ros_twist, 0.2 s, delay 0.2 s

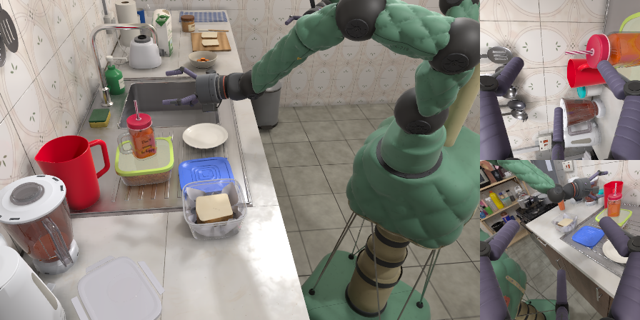R 506 -50 375, -13 99 -7, 94 15 29, 102. L 639 434 289, 83 53 -18, 13 -51 -85, 96. Camera -91 1031 773, 48 -62 -62, -78 -63 2

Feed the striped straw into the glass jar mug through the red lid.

right_twist: {linear: {x: 0.000, y: 0.000, z: 0.000}, angular: {x: 0.00, y: 0.00, z: 0.00}}
right_gripper: {position: 0.102}
left_twist: {linear: {x: 0.000, y: -0.003, z: 0.001}, angular: {x: -0.04, y: 0.02, z: -0.02}}
left_gripper: {position: 0.102}
